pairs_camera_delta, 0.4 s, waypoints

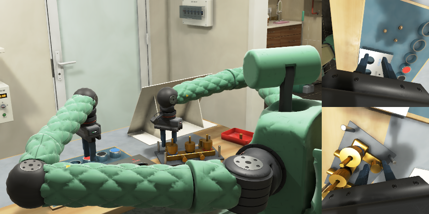R 34 160 1840, 3 96 29, -88 -11 47, 38. L -256 176 1569, 4 96 29, -58 -22 79, 38. Camera 737, -3 -96 -29

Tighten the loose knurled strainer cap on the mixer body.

R: position x=+0 y=+0 z=+0 rotation rx=-1.5 ry=-44.0 rz=-13.2 | L: position x=+0 y=+0 z=+0
